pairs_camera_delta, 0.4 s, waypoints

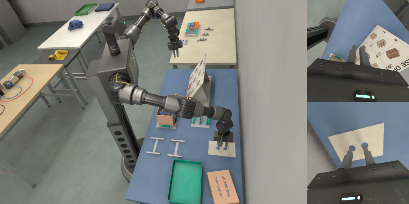R 442 279 1323, 17 71 69, -96 -4 28, 33. L 187 -383 1695, 17 71 69, 98 -22 -1, 12. Base. Camera 1222, -17 -71 -69

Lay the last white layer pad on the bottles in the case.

R: position x=+4 y=+20 z=+22 rotation rx=+0.4 ry=+0.4 rz=+0.1 | L: position x=+0 y=+0 z=+0 | base forward=+0 left=+0 turn_left=+0.0
